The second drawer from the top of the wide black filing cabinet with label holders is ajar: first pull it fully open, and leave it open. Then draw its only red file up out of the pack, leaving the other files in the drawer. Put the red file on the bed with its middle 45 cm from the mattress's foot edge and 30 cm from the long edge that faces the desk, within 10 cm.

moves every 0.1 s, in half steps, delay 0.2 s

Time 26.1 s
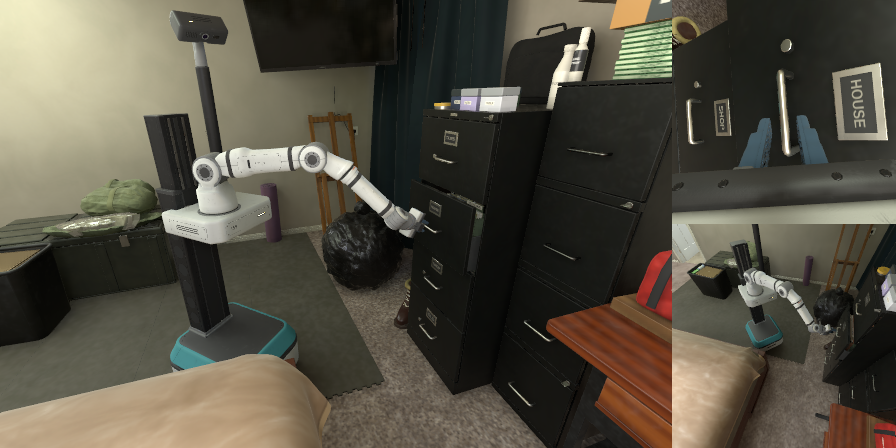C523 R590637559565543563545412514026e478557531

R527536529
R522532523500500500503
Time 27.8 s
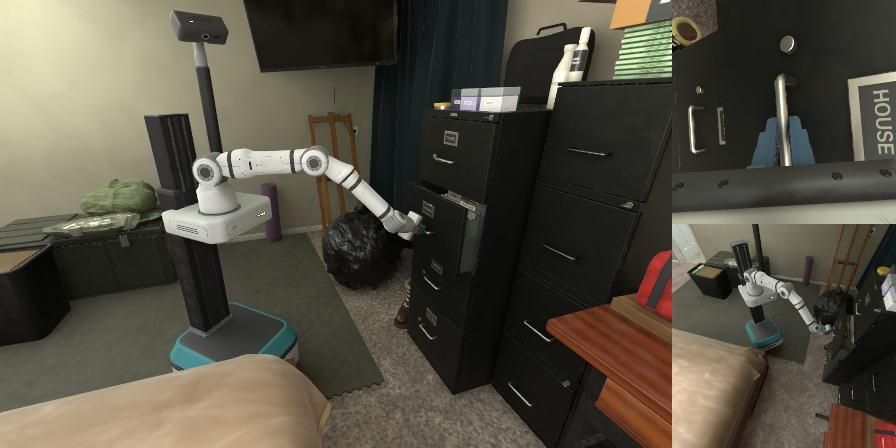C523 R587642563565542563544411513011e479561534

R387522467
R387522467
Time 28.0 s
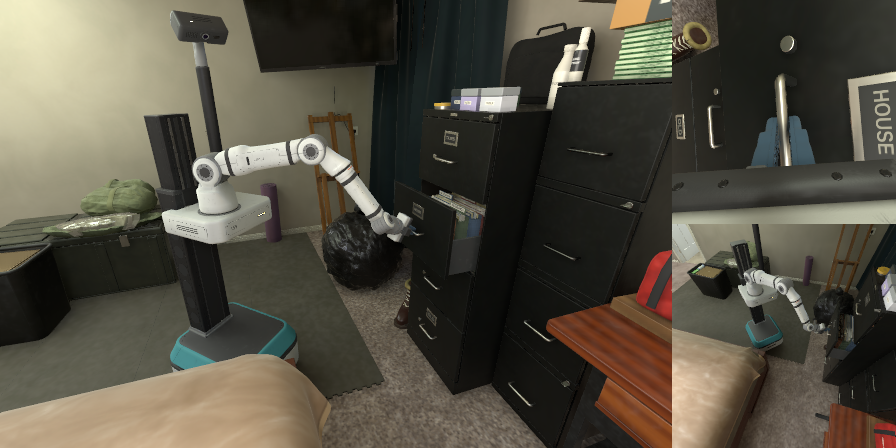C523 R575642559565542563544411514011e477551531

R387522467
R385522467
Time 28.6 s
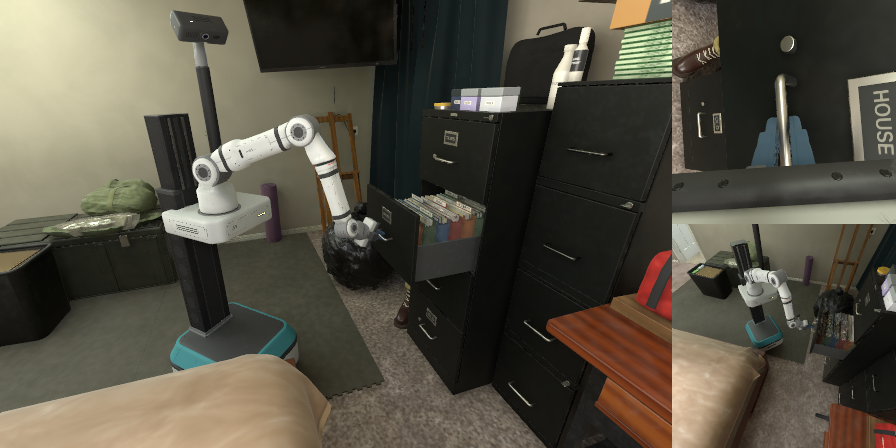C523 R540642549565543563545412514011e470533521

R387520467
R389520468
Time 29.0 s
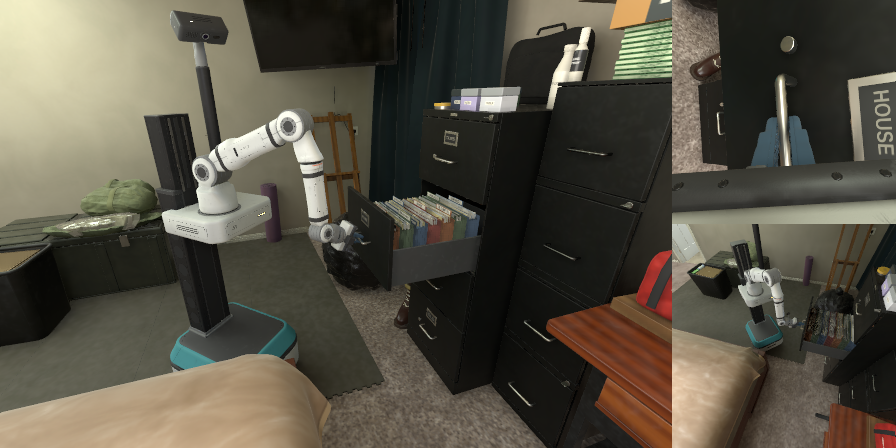C523 R517642542565543563545412514011e465528512

R425520478
R448520485
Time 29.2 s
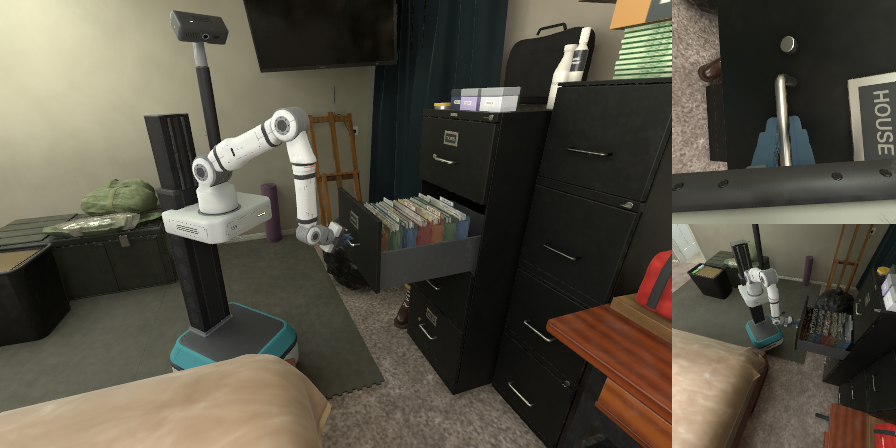C523 R507642539565543563545412514011e462527506

R469522491502500501500
R479522494
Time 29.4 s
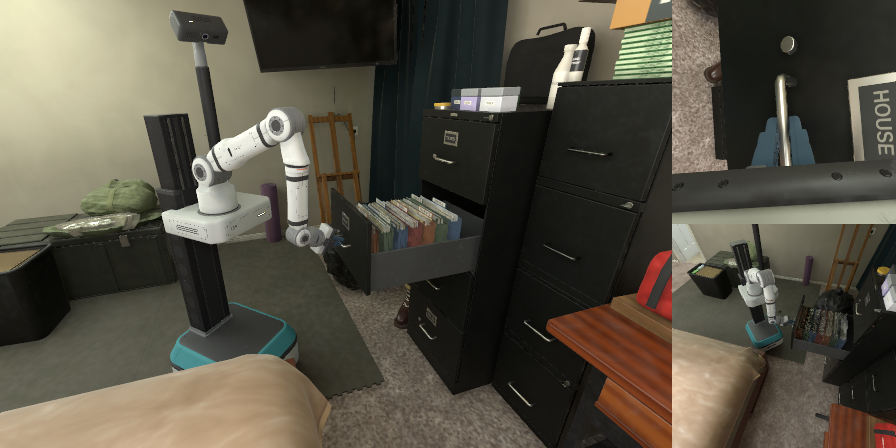C523 R501642537565543563545412514011e459526501

R487522496
hold
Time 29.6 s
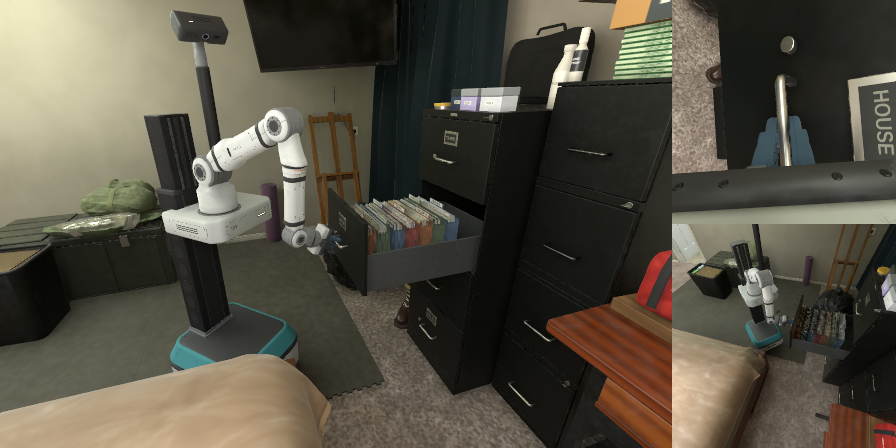C523 R497642536565542563544411514011e458526499

hold
R496520499
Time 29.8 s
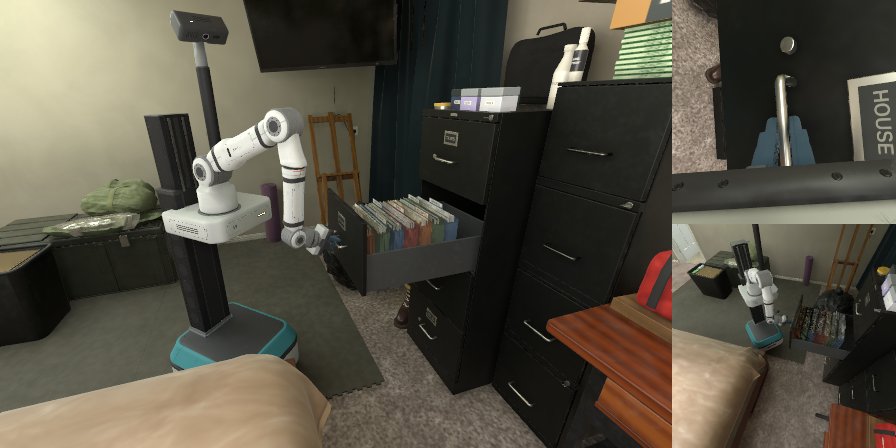C523 R497642536565542563544411513011e458526499

R498518499499500502514
R500518500
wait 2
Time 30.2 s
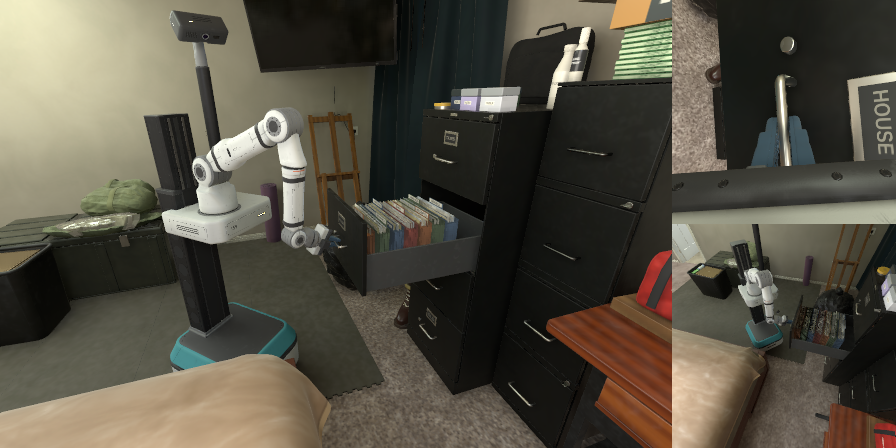C523 R497642536565542563544411514011e458526499

hold
hold
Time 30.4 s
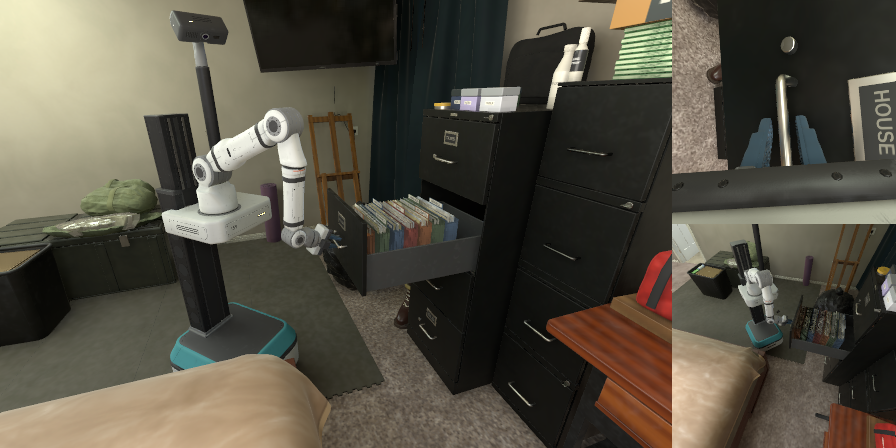C523 R497642536565543563545412514025e458526499

R485508487
R470494473499500502500
R467472461497502512500
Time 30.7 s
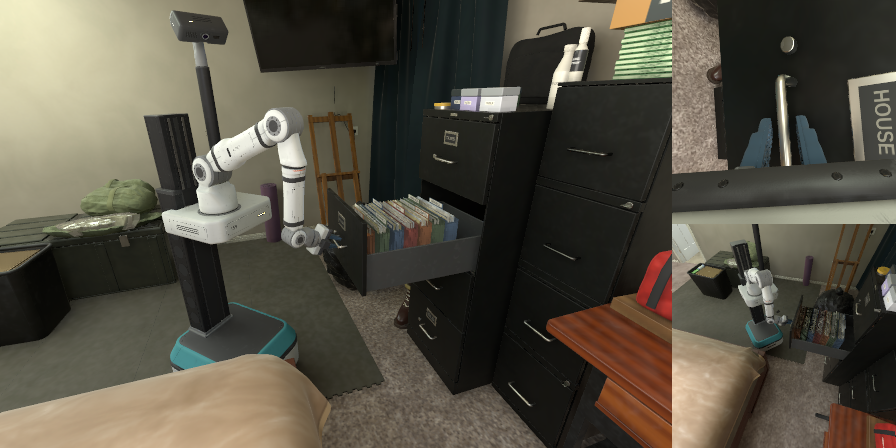C523 R497642536565543563545412514025e458526499

R476454462491502524500
R487444467487502532500
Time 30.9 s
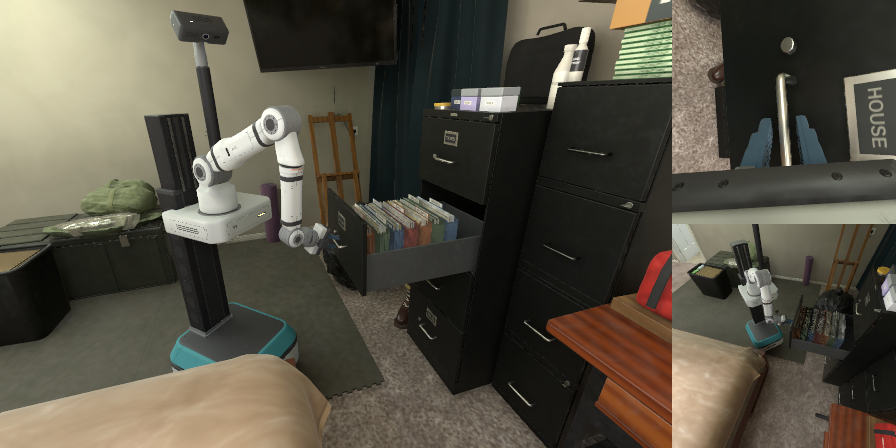C523 R494640533565543563545412514025e455524496

R495442474486502535500
R500442477485502537500
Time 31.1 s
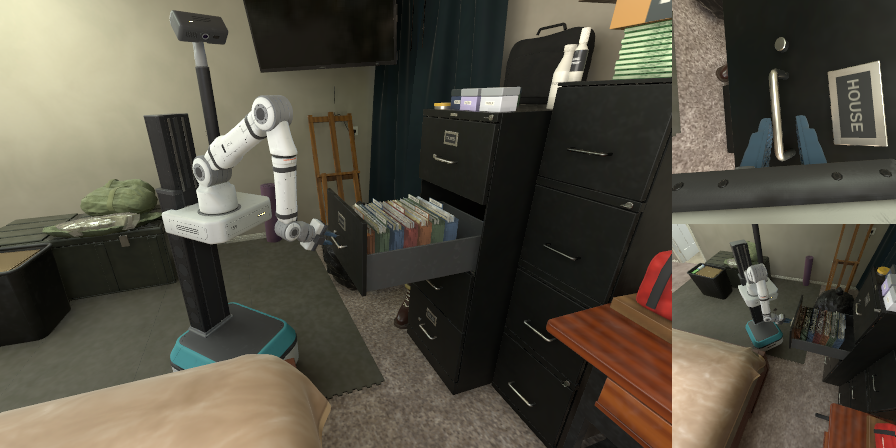C523 R491634529562549561552416515025e449514497

R500442479485502537500
R498442477486504535500
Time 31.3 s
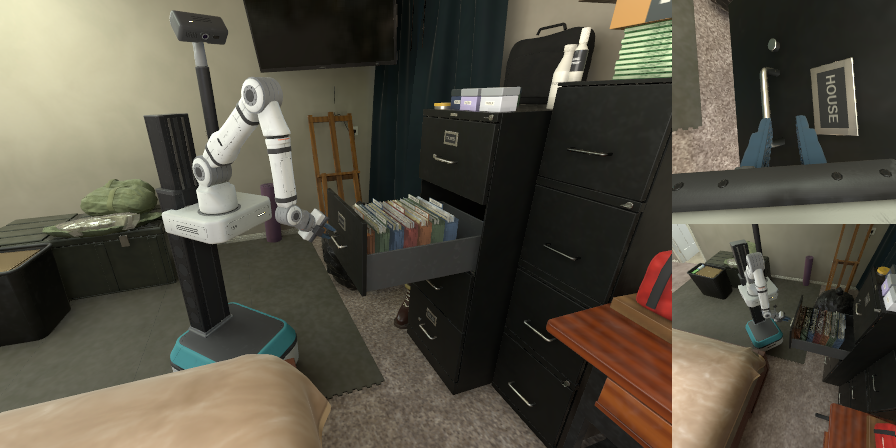C523 R491628527557557559559422518025e442502503

R498444477486504535500
R500442477486504535500
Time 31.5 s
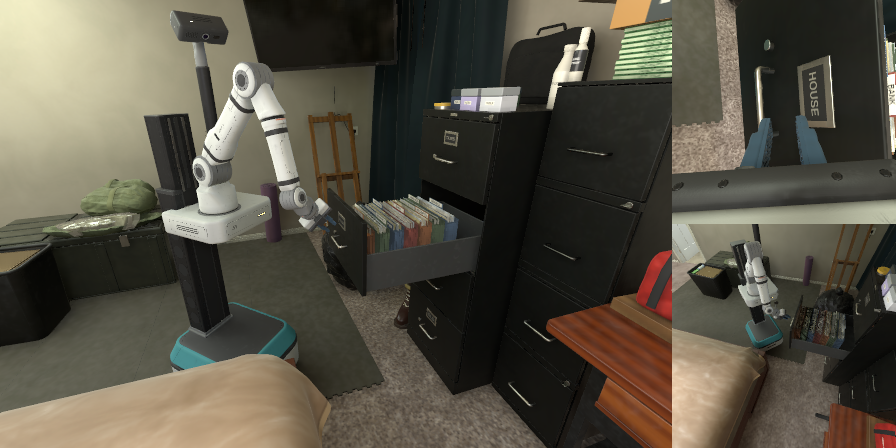C523 R491618524547569554571434523025e435493510

R504442478485504537500
R515446485483504537500
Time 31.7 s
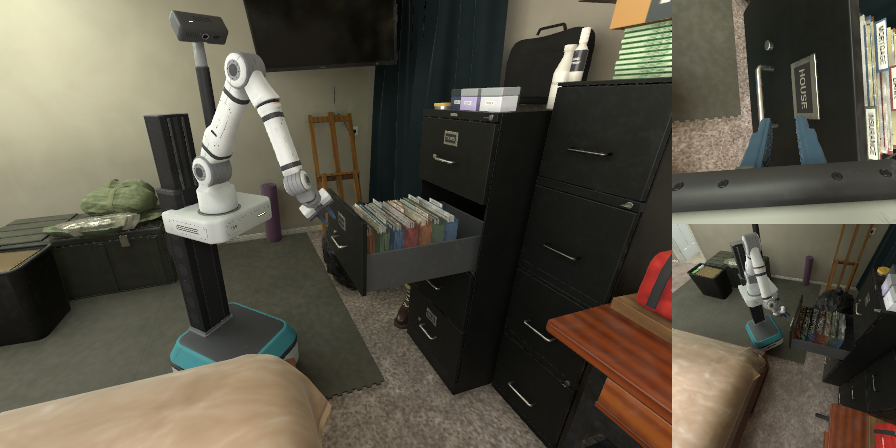C523 R490612522541575551577441524025e429486515

R531456494480504534500
R554470514477504529500
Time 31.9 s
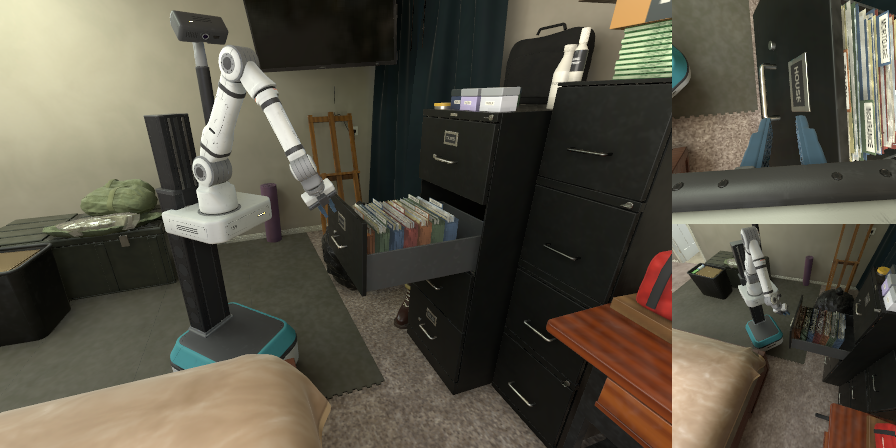C523 R491603519530584545586456526025e424482520

R575484528474504524500
R591496539474504519500
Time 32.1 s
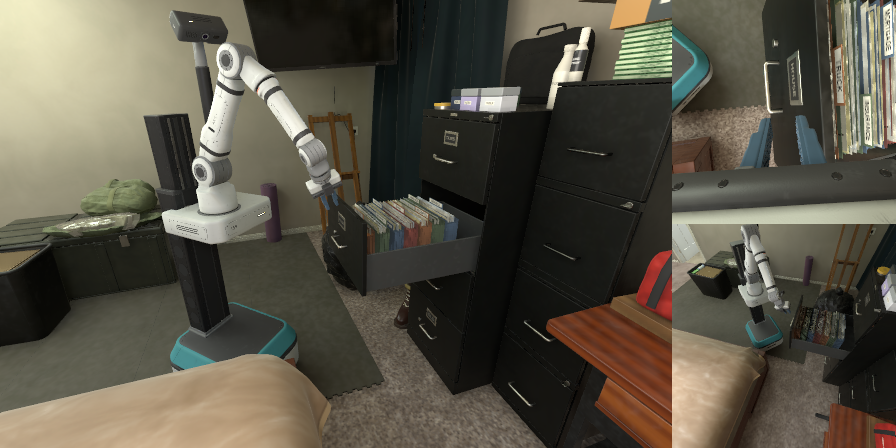C523 R494596518520590539591468528025e422480524

R598504543475504516500
R599510545478504512500
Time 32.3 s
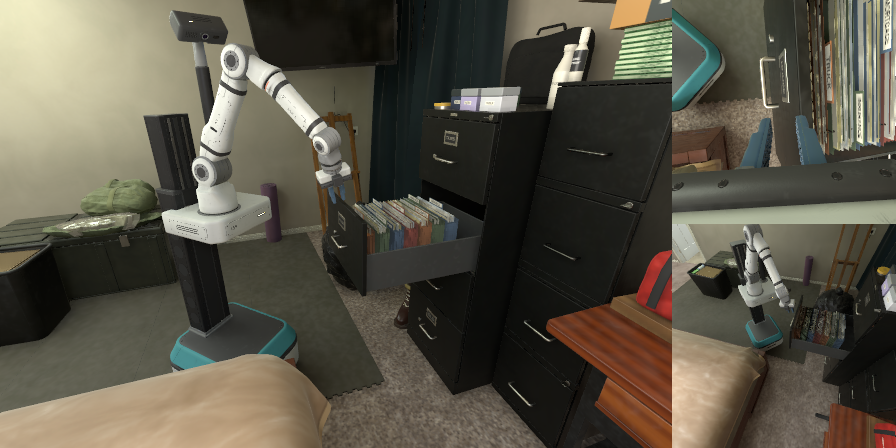C523 R501592521512595530593479529025e425481528

R597518547481504509500
R594526550483502508500
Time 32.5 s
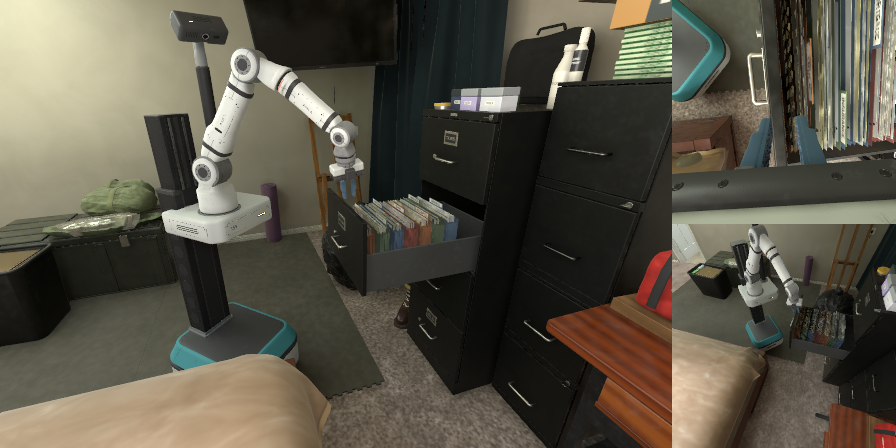C523 R511590525507598521595487529025e432484532

R593536552486502504500
R591544553489500503500
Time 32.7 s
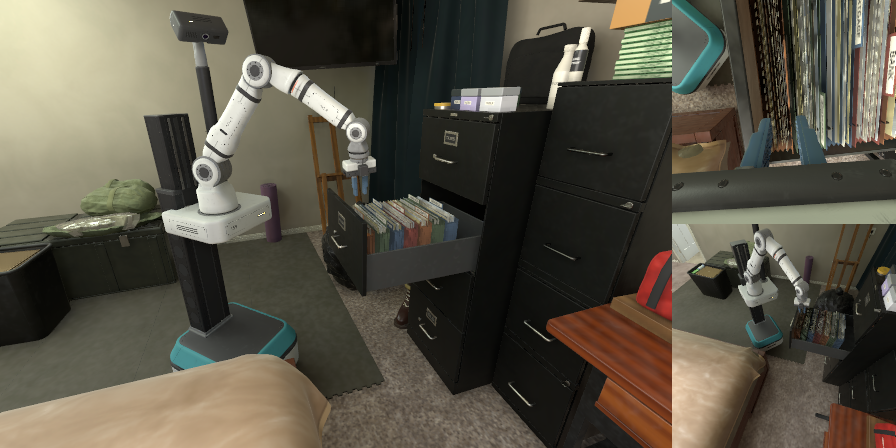C523 R521590530503599514595493529025e439488535

R588552555492500500500
R588554555494500500500
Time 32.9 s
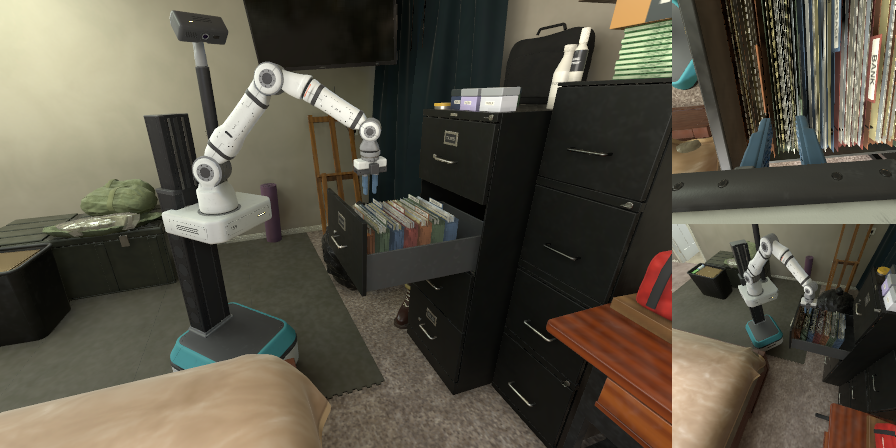C523 R530592536501600508596497529025e447494538

R588554557494500498500
R581552551494500498500
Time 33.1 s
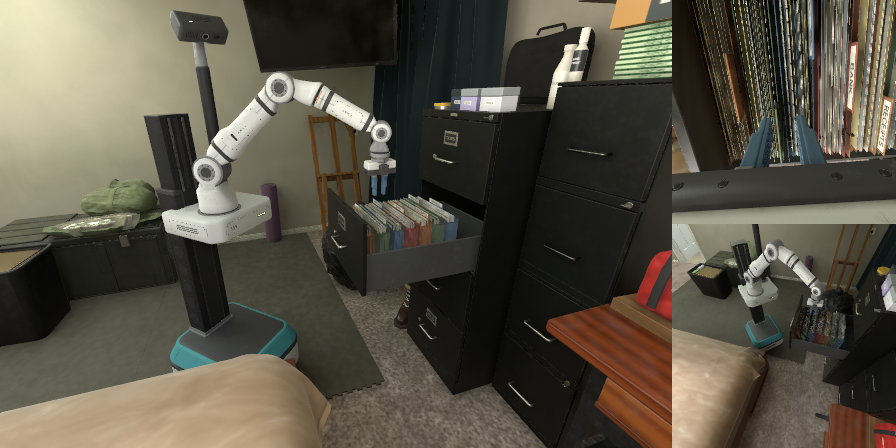C523 R540595541500600505596499529025e454501542

R568546545496500499500
R551538531496500499500
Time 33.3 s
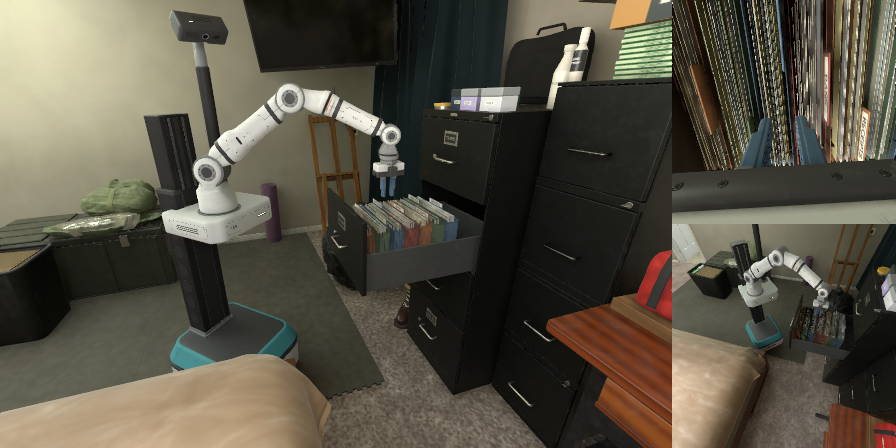C523 R549599547500600503596500529025e461510545

R534532520
R516524509
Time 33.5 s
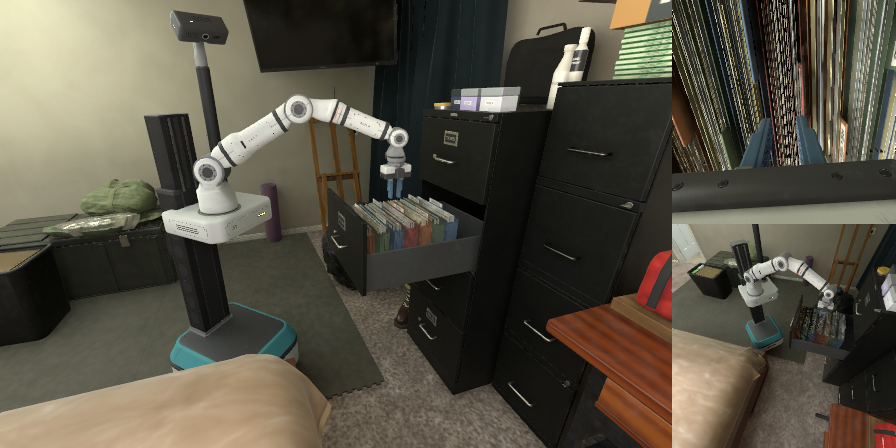C523 R554601551500600501596500529025e467519548

hold
hold
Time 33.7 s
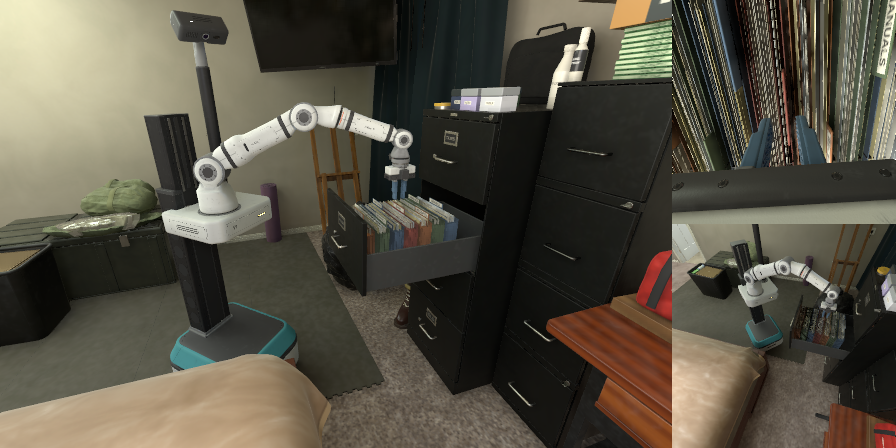C523 R560603554500600500596500529025e469525550

hold
R500534500500500500503
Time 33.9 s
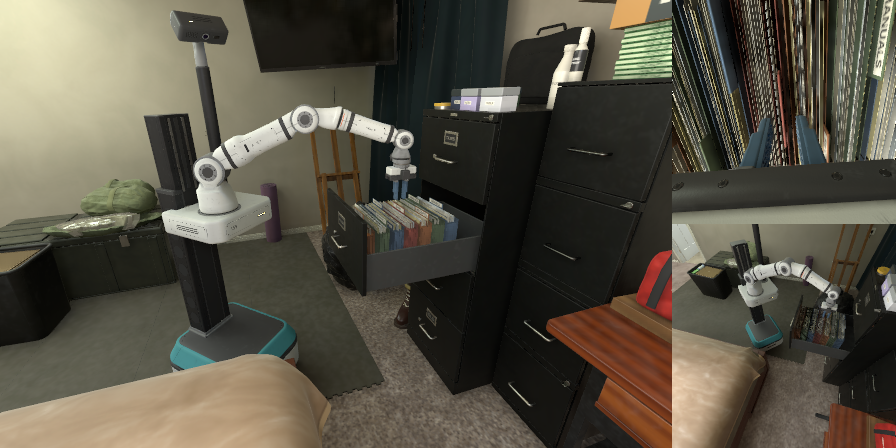C523 R560604554500600500596500529025e470526550

R499552498500500500497
R497564497
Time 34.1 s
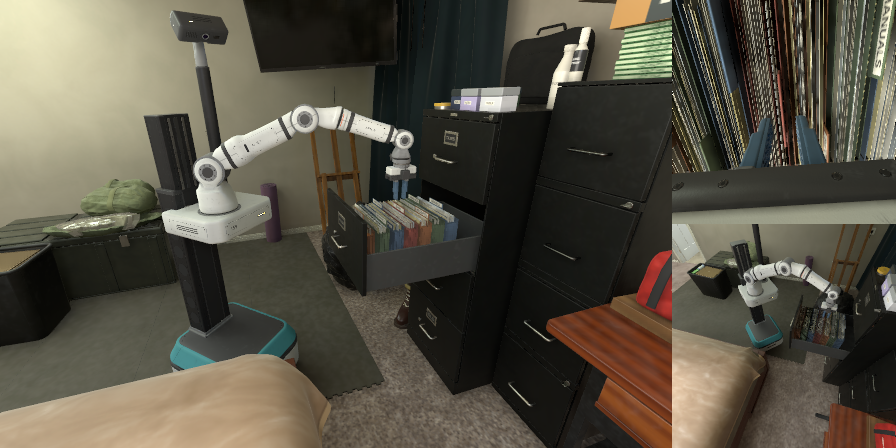C523 R560603554500600500596500529025e470525550

R499560498
R498554499
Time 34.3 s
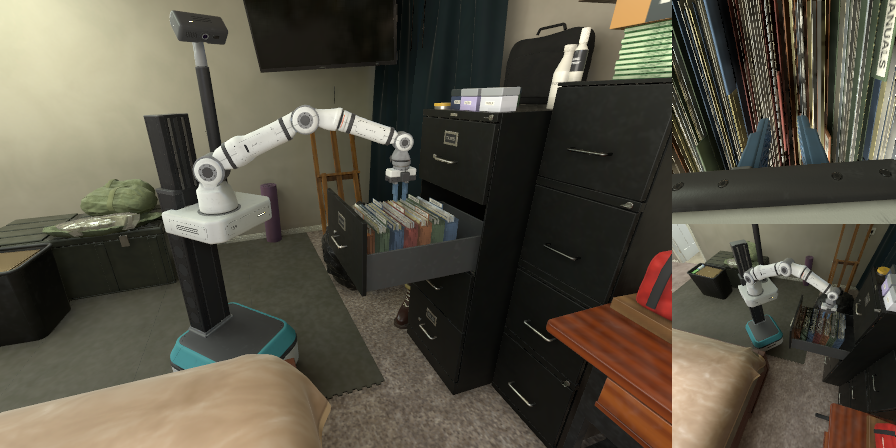C523 R560607554500600500596500529027e470527550

R500548500
R500536500
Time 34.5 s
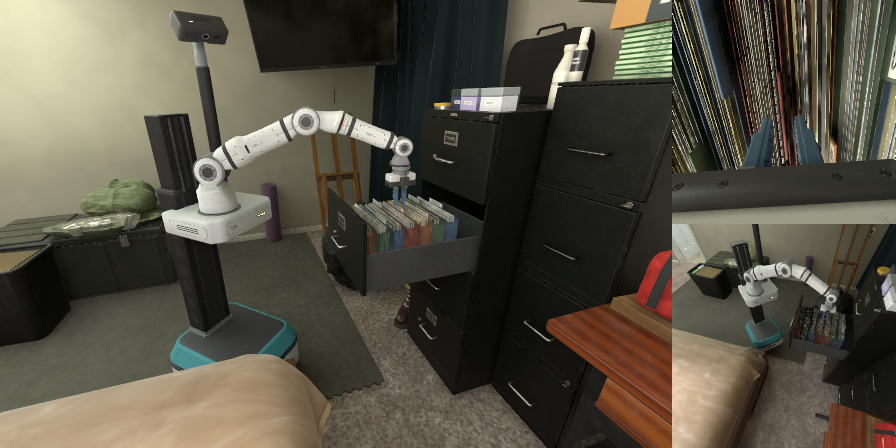C523 R560611554500600500596500529022e471528549

hold
hold
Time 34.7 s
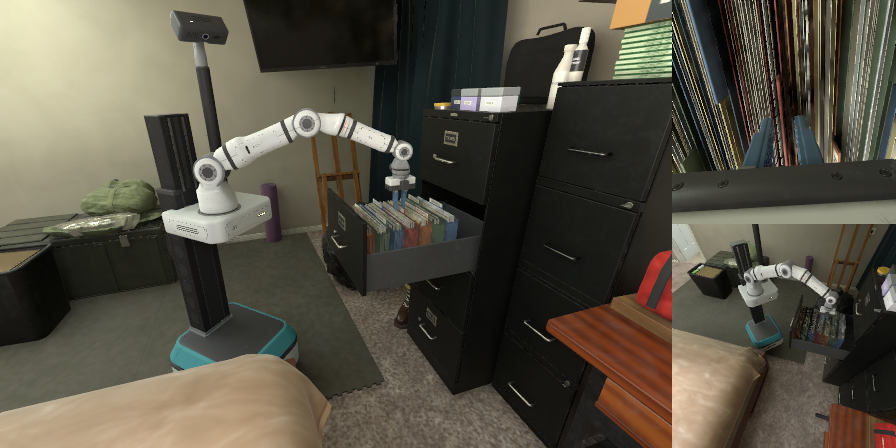C523 R560614554500600500596500529022e472529549

R500518500500500500478
hold
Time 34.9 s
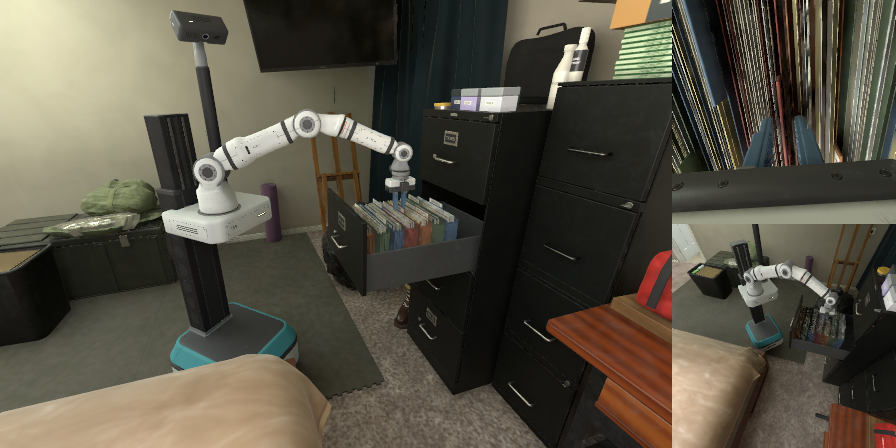C523 R560615554500600500596500529022e472530549

hold
hold
R500520500
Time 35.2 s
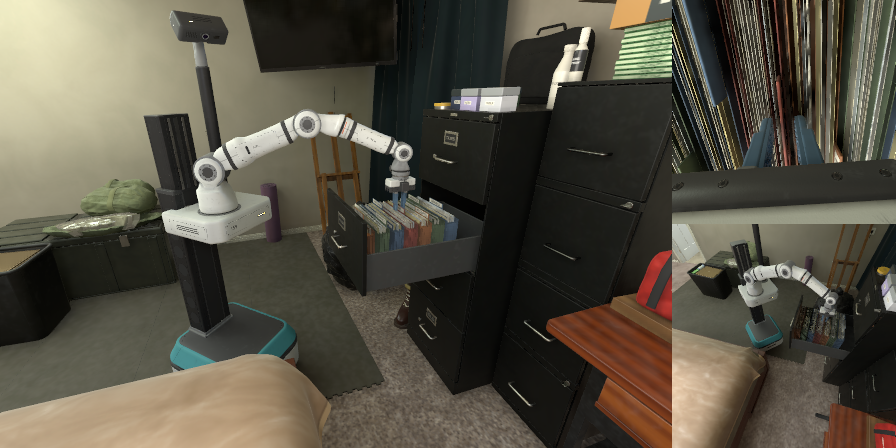C523 R560615554500600500596500529018e472530549

hold
hold
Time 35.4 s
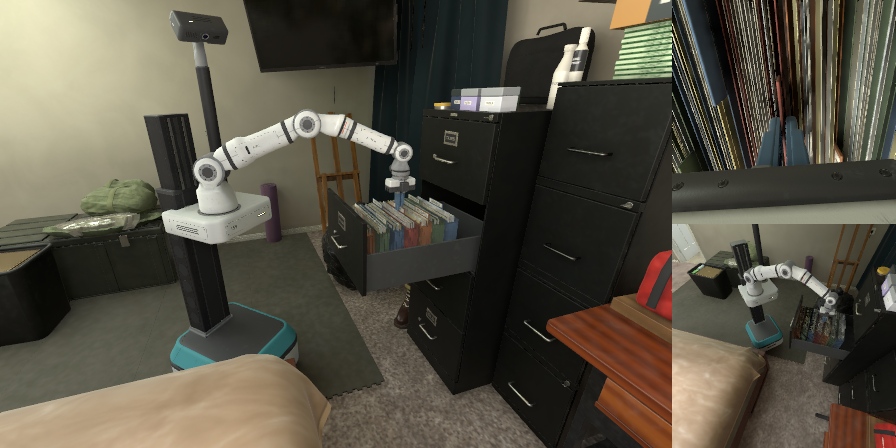C523 R560615554500600500596500529003e472530549

hold
R500498500
R500474500
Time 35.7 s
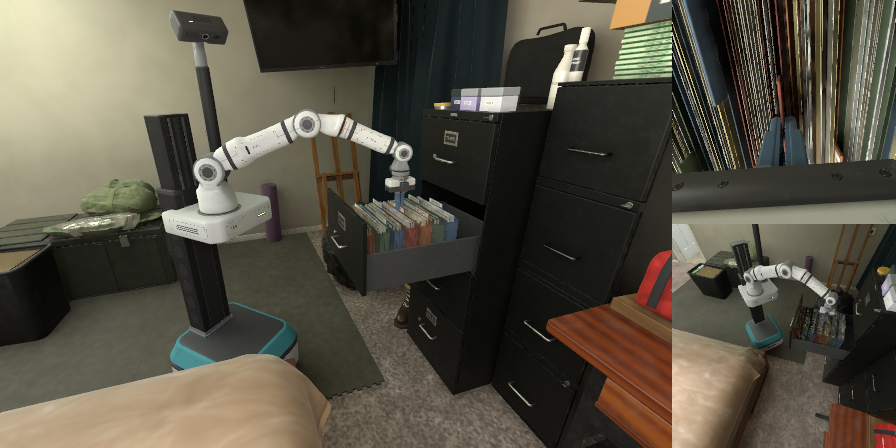C523 R560615554500600500596500529003e472530549

R499438502501500498500
R498414501
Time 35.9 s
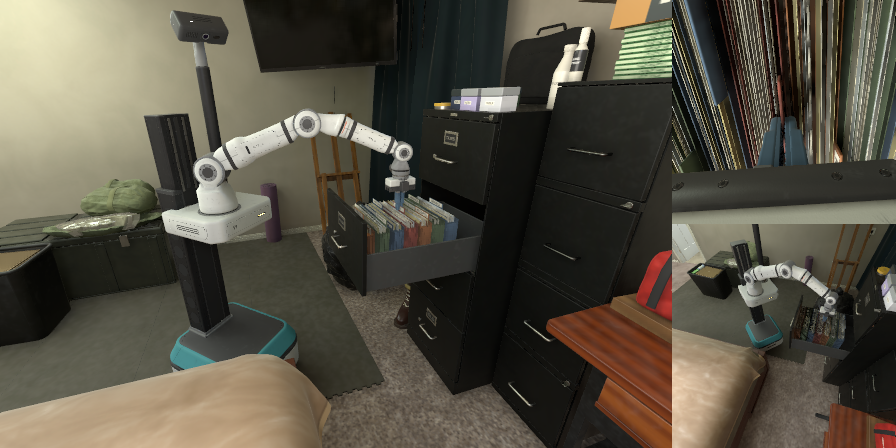C523 R560614554500600500596500529003e472529549

R498404501501500496500
R496404499
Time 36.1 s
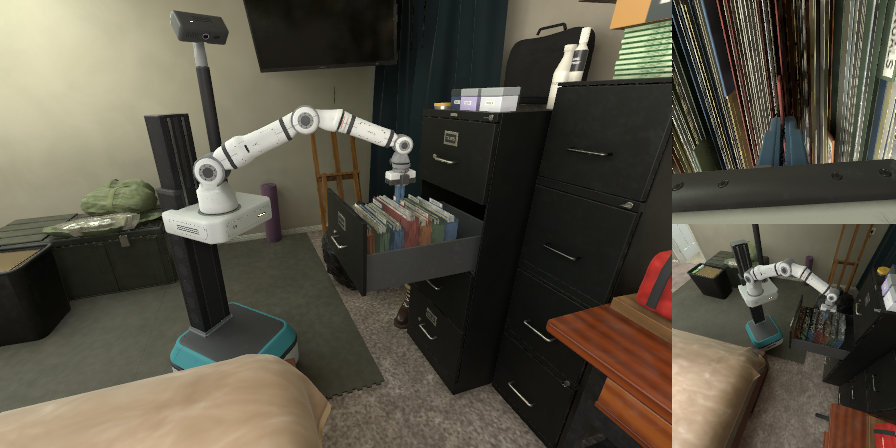C523 R560608554500600500596500529003e470526549

R492406498501500496500
R492406498501500496500
